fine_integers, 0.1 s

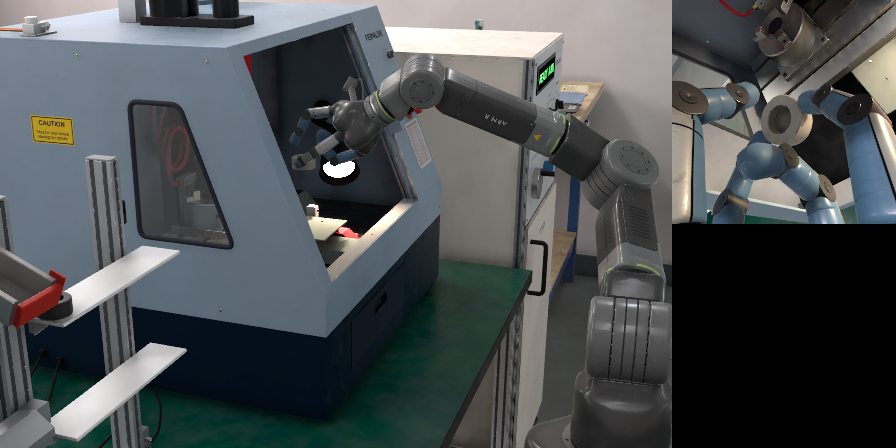R 295 -540 440, 60 -56 -58, -42 40 -82, 1, tips 0 -37 147, 26 0 149, 0 -21 94, -26 0 149. Camera 890 950 849, -38 -87 -32, -92 40 -1
29494,-54036,44024,-9896,22997,-11895,60,0,-3718,14658,2614,5,14892,0,-2058,9446,-2645,-19,14904

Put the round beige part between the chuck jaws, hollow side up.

33639,-60119,42909,-9818,23047,-11988,12,0,-3765,14645,1405,-13,14464,0,-2060,9426,-1458,-14,14466
